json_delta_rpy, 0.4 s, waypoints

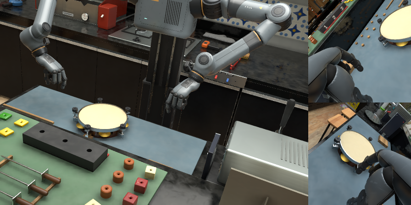R 472 -349 145, -1 0 -100, 13 99 0, 36, tips 17 10 124, 27 82 125, 6 43 74, -13 40 67. L 430 197 167, 0 0 -100, -86 51 0, 36, tips 17 -10 123, 27 -82 125, 6 -44 75, -13 -40 67. Base. Camera 1590 373 815, -85 -20 -48, -30 94 14

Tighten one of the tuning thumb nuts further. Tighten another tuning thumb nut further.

{"done": true}
